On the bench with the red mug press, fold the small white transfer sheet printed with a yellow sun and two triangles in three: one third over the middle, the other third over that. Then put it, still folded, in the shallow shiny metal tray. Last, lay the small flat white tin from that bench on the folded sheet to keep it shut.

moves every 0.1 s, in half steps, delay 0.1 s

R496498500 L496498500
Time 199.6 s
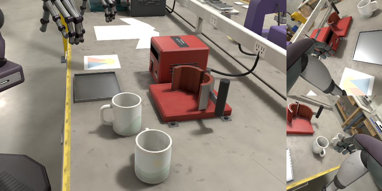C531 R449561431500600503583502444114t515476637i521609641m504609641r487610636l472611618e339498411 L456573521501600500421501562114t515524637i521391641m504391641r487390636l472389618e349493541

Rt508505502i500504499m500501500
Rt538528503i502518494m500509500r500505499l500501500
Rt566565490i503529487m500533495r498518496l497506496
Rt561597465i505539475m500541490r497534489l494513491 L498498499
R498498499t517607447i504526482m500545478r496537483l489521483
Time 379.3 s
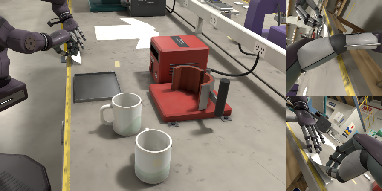C531 R425613524529580552543440568000t516533641i523547643m505543641r488542636l473545621e351522434 L425629579547588491492514599114t627522546i525350619m503330617r482345618l459364596e315560583

R503504486515486492500
R500504487515486492500
R500504487514488494500
R500504487512490495500
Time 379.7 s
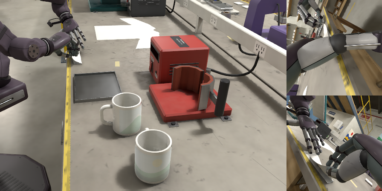C531 R426614522528574561534433565000t516534641i523547643m505543641r488542636l473545621e357526429 L425629579547588491492514599114t627522546i524350619m504329616r482345618l459364596e315560583

R502504488508492497500
R501502489505494498500
R502500492
hold
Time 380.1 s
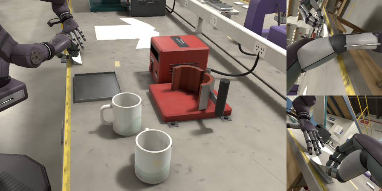C531 R426614521527571565531429564000t516534641i523548643m505543641r488542636l473545621e359528427 L425629579547588491492514599114t627522546i524350619m505329616r482345618l459364596e315560583

hold
hold
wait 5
R497498501497500501500 L500496500
R498496504495502502500 L500492500
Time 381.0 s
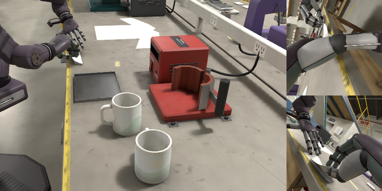C531 R426614521527571566531429564000t516534640i523547643m505543641r488542636l473545621e360528427 L425629579547588491492514599114t627522546i524350619m505329616r482345618l459364596e315560583

R496496507492504503500 L500488500
R495494509492504503500 L500488500
R496496507494504503500 L498490499
R496496503
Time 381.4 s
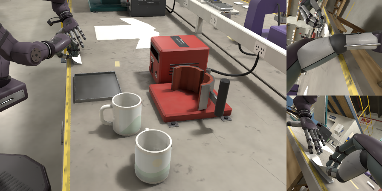C531 R426614522527574562533432566000t516534640i523547643m505543641r488542636l473545621e358527429 L425628579547588492492513599114t627522546i525354623m505329616r482345618l459364596e315559582

L499496497
R498498499500500500500
hold
hold
Li502489490
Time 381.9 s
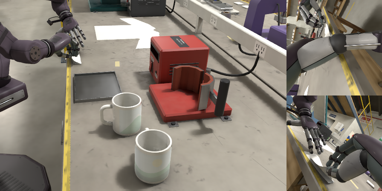C531 R425614522527574562534433566000t516534640i523547643m505543641r488542636l473545621e357526429 L425628579547588492492513599114t627522546i525354623m505329616r482345618l459364596e315559582

hold
Li502490490
Li501495495
Li500497497
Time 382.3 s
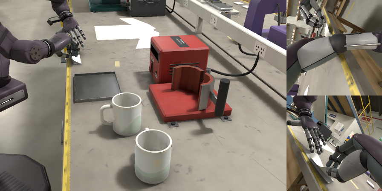C531 R425614522527574562534433566000t516534640i523546643m505543641r488542636l473545621e357526429 L425628579547588492492513599114t627522546i527344613m505329616r482345618l459364596e315559582

hold
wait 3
R498500499500502500500 L500494500
R498500499500504500500 L499490502
R496500498500508500500 L499486502
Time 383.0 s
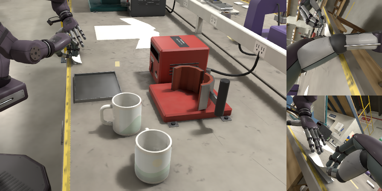C531 R425614522527574562534433566000t516534640i523546643m505543641r488542636l473545621e357526429 L425627579547588492492513599114t627522546i527341610m505329616r482345618l459364596e315559582

R495498497500512500500 L498484504
R494498499500516500500 L497482510
R494498499500520500500 L496482516
R493500501500522500500 L497486523498502504500
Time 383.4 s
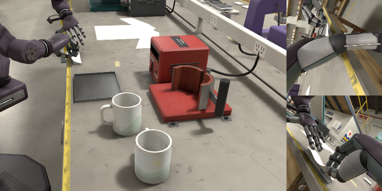C531 R425614522531574560539433563000t516534640i523546643m505543641r488542636l473545621e355524432 L425625580547588492492513599114t627522546i527341610m505329616r482345618l459364596e315558582

R492502498500522500500 L497490528496506507500
R491502500500522500500 L499496529494508511500
R494502499498522499500 L499498529493510512500
R494500499498520499500 L499498527492510511500
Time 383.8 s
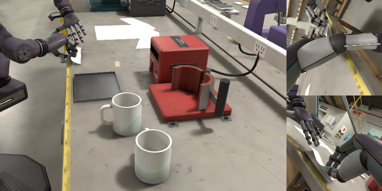C531 R424614523538574556546433558000t516534640i523546643m505543641r488542636l473545621e351522437 L425624585543590488495515599114t627522546i527341610m505329616r482345618l459364596e318559584

R495500497498518499500 L500498522493510510500r500495495
R499498497500500500500 L499498497500500500500
hold
Lr500496496
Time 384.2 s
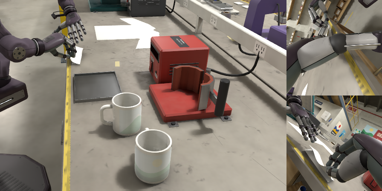C531 R424614523541574554548433556000t516534640i523546643m505543641r488542636l473545621e350522438 L425624586541590486497517598114t627522546i527341610m505329616r482341615l459364596e321560585

hold
R500500500 Lr500499499
Li500501501r500503503
Li498510510r500503503
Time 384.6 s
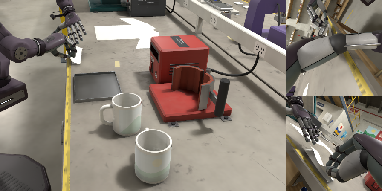C531 R424614523540574554547433557000t516534640i523546643m505543641r488542636l473545621e351522438 L425624586541590487496516599114t627522546i527341610m505329616r482340613l459364596e320559585

Li498510510
Li499510510r500503502
Li499507505r501504503
Lr501504504
